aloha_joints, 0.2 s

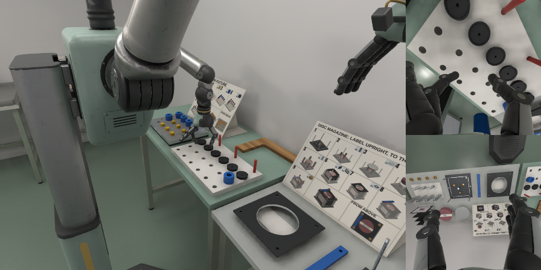R joints -3 145 -3 88 -84 55 2, 403 -539 499, 0 0 -100, 0 100 0, 126, tips 0 -75 145, 23 74 147, 0 74 147, -23 74 147. L joints 91 34 -111 113 -71 -7 -58, 445 152 77, 0 0 -100, 71 -70 -1, 55, tips 0 38 144, 23 -102 129, 0 -35 146, -23 -100 131. Torso joints 848. Base. Camera -68 -729 622, 45 77 -45, 87 -50 1
[1.587, 0.599, -1.937, 1.968, -1.238, -0.124, -1.006, 0.44, 0.000, 0.038, 0.144, 0.023, -0.102, 0.129, 0.000, -0.035, 0.146, -0.023, -0.100, 0.131, -0.054, 2.523, -0.056, 1.544, -1.459, 0.954, 0.030, 1.00, 0.000, -0.075, 0.145, 0.023, 0.074, 0.147, 0.000, 0.074, 0.147, -0.023, 0.074, 0.147, 0.848, 0.000, 0.000, 0.000]

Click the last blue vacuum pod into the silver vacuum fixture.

[1.564, 0.451, -1.898, 1.916, -1.262, -0.116, -0.905, 0.44, 0.000, 0.038, 0.144, 0.023, -0.102, 0.129, 0.000, -0.035, 0.147, -0.023, -0.103, 0.129, -0.053, 2.523, -0.056, 1.544, -1.459, 0.954, 0.030, 1.00, 0.000, -0.075, 0.145, 0.023, 0.074, 0.147, 0.000, 0.074, 0.147, -0.023, 0.074, 0.147, 0.848, 0.000, 0.000, 0.000]
